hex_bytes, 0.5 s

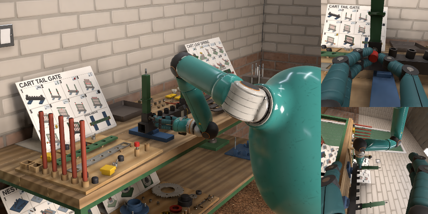R 416 561 1787, -88 -21 -43, 27 -96 -8, 126, tips 0 -75 146, 12 74 147, -12 74 147. L -14 577 1823, -85 -3 52, 52 0 85, 7, tips 0 13 144, 12 -11 146, -12 -10 146. Base. Camera 1523, 0 28 96, 100 1 0

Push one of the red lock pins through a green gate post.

8008008008008008000008008008008008008008008008007FA7FD86D800800800FFF800800800800800800800800800800800800
